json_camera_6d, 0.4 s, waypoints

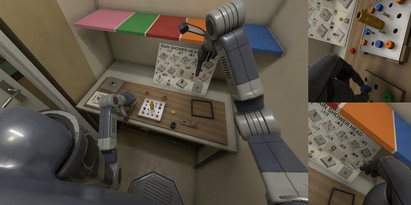R 202 -162 522, 0 61 79, 39 -73 56, 96, tips 15 -12 123, 21 106 124, 4 106 125, -13 107 122, -28 104 102. L -164 12 767, -27 29 92, -76 52 -39, 4, tips 15 -34 124, 16 -61 126, 7 -45 63, -10 -43 56, -22 -41 51. Camera 689, 0 -61 -80
{"right": {"position": [0.202, -0.162, 0.522], "rotation": [-0.922, -0.306, 0.236, 0.387, -0.732, 0.561], "gripper": 0.096, "thumb": [0.015, -0.012, 0.123], "index": [0.021, 0.106, 0.124], "middle": [0.004, 0.106, 0.125], "ring": [-0.013, 0.107, 0.122], "little": [-0.028, 0.104, 0.102]}, "left": {"position": [-0.164, 0.012, 0.767], "rotation": [0.587, 0.805, -0.081, -0.762, 0.516, -0.391], "gripper": 0.004, "thumb": [0.015, -0.034, 0.124], "index": [0.016, -0.061, 0.126], "middle": [0.007, -0.045, 0.063], "ring": [-0.010, -0.043, 0.056], "little": [-0.022, -0.041, 0.051]}}

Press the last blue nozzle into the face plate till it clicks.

{"right": {"position": [0.202, -0.162, 0.522], "rotation": [-0.922, -0.307, 0.236, 0.387, -0.732, 0.560], "gripper": 0.096, "thumb": [0.015, -0.012, 0.123], "index": [0.021, 0.106, 0.124], "middle": [0.004, 0.106, 0.125], "ring": [-0.013, 0.107, 0.122], "little": [-0.028, 0.104, 0.102]}, "left": {"position": [-0.062, 0.042, 0.744], "rotation": [0.587, 0.805, -0.083, -0.763, 0.516, -0.389], "gripper": 0.000, "thumb": [0.016, -0.044, 0.121], "index": [0.016, -0.052, 0.123], "middle": [0.007, -0.045, 0.063], "ring": [-0.011, -0.044, 0.055], "little": [-0.021, -0.041, 0.051]}}
